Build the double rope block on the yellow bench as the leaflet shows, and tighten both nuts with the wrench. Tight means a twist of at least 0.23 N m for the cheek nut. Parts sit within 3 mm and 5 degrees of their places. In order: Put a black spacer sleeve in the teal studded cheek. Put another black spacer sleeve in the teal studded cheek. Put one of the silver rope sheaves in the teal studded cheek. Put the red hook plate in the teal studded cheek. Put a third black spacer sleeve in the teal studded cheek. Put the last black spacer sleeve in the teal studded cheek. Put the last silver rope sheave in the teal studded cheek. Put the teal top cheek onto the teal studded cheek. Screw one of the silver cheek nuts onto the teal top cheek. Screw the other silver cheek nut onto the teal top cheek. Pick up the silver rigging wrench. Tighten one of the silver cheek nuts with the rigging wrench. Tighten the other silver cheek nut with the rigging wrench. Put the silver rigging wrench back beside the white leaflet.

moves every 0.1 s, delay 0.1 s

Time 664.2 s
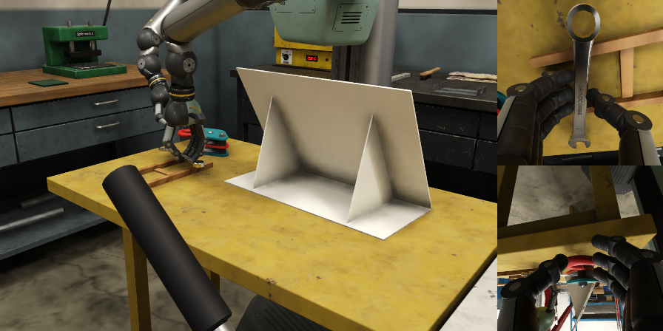C519 R446593614544573448577499564028t500477644i523522646m500522646r477522646e450491701 L460594543498600507415503448013t500516645i523485646m500485647r477486647e505492486

L501503500501500501500
L501503500
L502503499
L502502499
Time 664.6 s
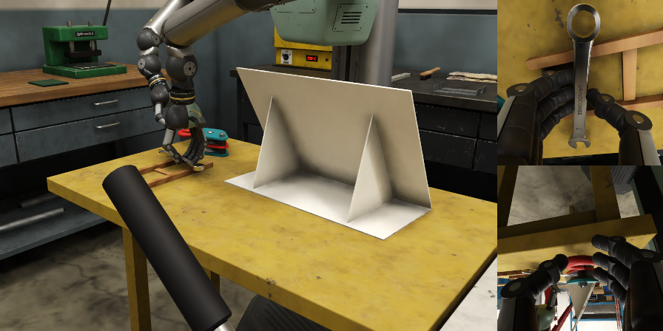C519 R446593614544573448577499564028t500477644i523522646m500522646r477522646e450492701 L460596543498600508415503448013t500516645i523485646m500485647r477486647e505493486

L501501499
L501501499t500491497i500506498m500504499r500506498
Lt500497499i500502499m500501499r500502499
Lt500501500i500499500m500499500r500499500
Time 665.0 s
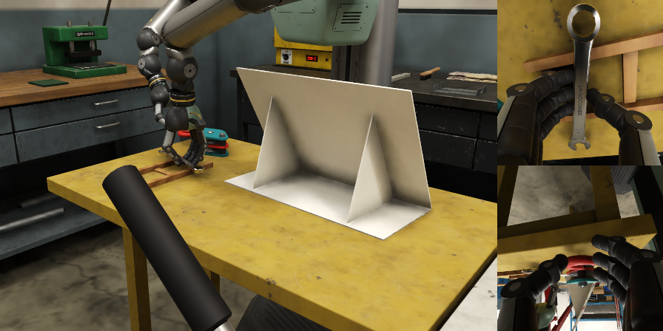C519 R446593614544573448577499564028t500477644i523522646m500522646r477522646e450491701 L460597543498600508415502448013t500516645i523485646m500485647r477486647e505494486

hold
Lt500501500i500499500m500499500r500499500
Li500499500m500499500r500499500
Lt500503500i500497500m500497500r500497500
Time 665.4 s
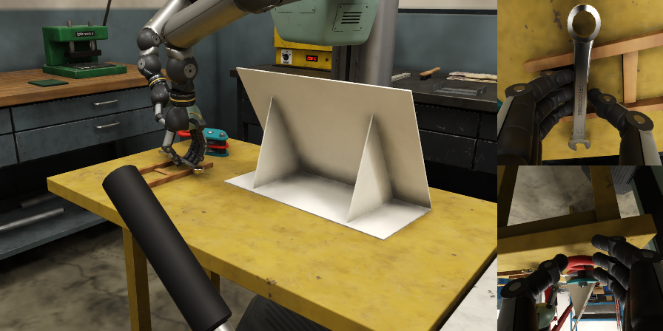C519 R446593614544573448577499564028t500477644i523522646m500522646r477522646e450492701 L460597543498600508415502448016t500518645i523484647m500484647r477485647e505494486

Lt500506500i500495500m500494500r500493500
Lt500506500
L501499500t500504500
hold
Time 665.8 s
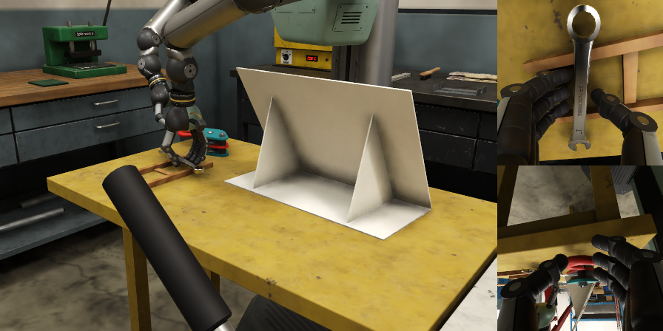C519 R446593614544573448577499564028t500477644i523522646m500522646r477522646e450492701 L460597543498600508415502448026t500523645i523479647m500479647r477479647e505494486

Li500499500
hold
L500500501499499498500
L500500503498498497500
L499500504498498496500
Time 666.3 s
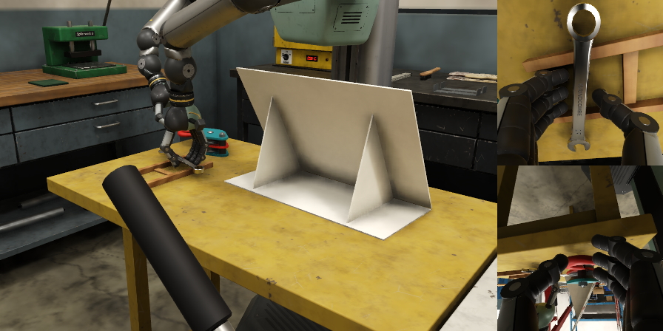C519 R447593614544573448577499564028t500477644i523522646m500522646r477522646e450492701 L460597543500600507415504447028t500524645i523478647m500478647r477478647e505494487

L499500503498498496500
L500500502498499497500
R502499499 L501500501498499498500
hold
